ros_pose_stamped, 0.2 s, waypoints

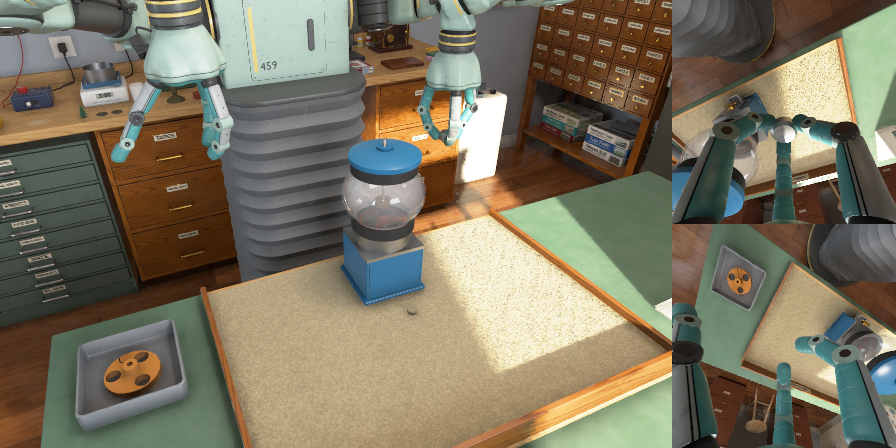R 497 -222 1136, 0 0 -100, -6 100 0, 82, tips 0 -101 137, 20 12 146, -20 11 146. L 398 213 1039, 0 0 -100, -16 99 0, 23, tips 0 19 146, 17 -10 146, -16 -10 146. Base. Camera 1120 -246 1393, -80 26 -55, 33 94 -3
right_pose: {position: {x: 0.4970, y: -0.2216, z: 1.1357}, orientation: {x: -0.029, y: 1.000, z: 0.001, w: 0.000}}
right_gripper: {position: 0.0824}
right_thumb: {thumb_x: 0.0000, thumb_y: -0.1013, thumb_z: 0.1368}
right_index: {index_x: 0.0202, index_y: 0.0115, index_z: 0.1462}
right_middle: {middle_x: -0.0200, middle_y: 0.0114, middle_z: 0.1463}
left_pose: {position: {x: 0.3981, y: 0.2132, z: 1.0389}, orientation: {x: 0.080, y: -0.997, z: 0.002, w: 0.000}}
left_gripper: {position: 0.0228}
left_thumb: {thumb_x: 0.0000, thumb_y: 0.0195, thumb_z: 0.1463}
left_index: {index_x: 0.0173, index_y: -0.0096, index_z: 0.1461}
left_middle: {middle_x: -0.0163, middle_y: -0.0098, middle_z: 0.1457}
base: {forward: 0.0000, left: 0.0000, turn_left: 0.000}

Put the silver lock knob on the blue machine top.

right_pose: {position: {x: 0.4970, y: -0.2215, z: 1.1359}, orientation: {x: -0.029, y: 1.000, z: 0.002, w: 0.001}}
right_gripper: {position: 0.0823}
right_thumb: {thumb_x: 0.0000, thumb_y: -0.1009, thumb_z: 0.1372}
right_index: {index_x: 0.0197, index_y: 0.0111, index_z: 0.1457}
right_middle: {middle_x: -0.0197, middle_y: 0.0108, middle_z: 0.1456}
left_pose: {position: {x: 0.4053, y: 0.1933, z: 1.1042}, orientation: {x: 0.156, y: -0.988, z: 0.002, w: 0.000}}
left_gripper: {position: 0.0079}
left_thumb: {thumb_x: 0.0000, thumb_y: 0.0064, thumb_z: 0.1401}
left_index: {index_x: 0.0020, index_y: 0.0004, index_z: 0.1372}
left_middle: {middle_x: -0.0028, middle_y: -0.0003, middle_z: 0.1382}
base: {forward: 0.0002, left: -0.0001, turn_left: 0.000}
